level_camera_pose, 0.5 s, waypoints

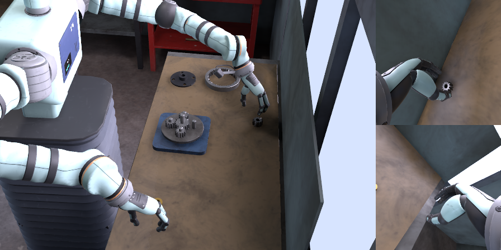R -88 832 580, 0 100 0, 99 0 -16, 41, tips 13 12 104, 20 66 105, 5 66 106. L 209 883 1060, -1 100 0, -79 -1 62, 47, tips 13 -10 105, 20 -70 106, 5 -69 105. Camera 1822, 0 67 74, 100 0 0
R478708395500600500599500484041t500500500i500500500m500500500 L552721515499600500421499562047t500500500i500500500m500500500

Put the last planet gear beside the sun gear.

L558727516500600500414500552047
